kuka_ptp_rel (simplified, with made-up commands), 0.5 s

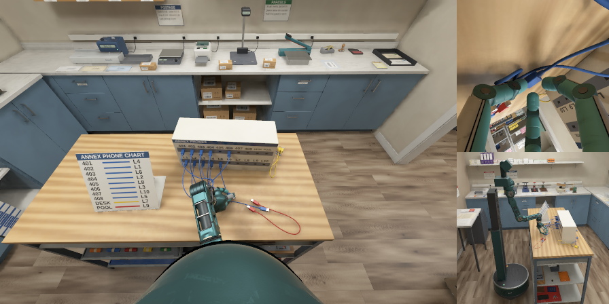R joints -17 10 84 -17 -101 42, 502 -5 30, 56 -52 -65, 70 -14 71, 19, tips 0 -18 153, 20 12 153, -11 6 153. Torso joints 840. Base. Head 0 50. Camera 108 0 831, 64 0 -77, 0 -100 0

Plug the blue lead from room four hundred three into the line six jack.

PTP_REL {A1 0.19, A2 0.25, A3 -0.66, A4 0.01, A5 0.41, A6 -0.07}
GRIP(18.7)
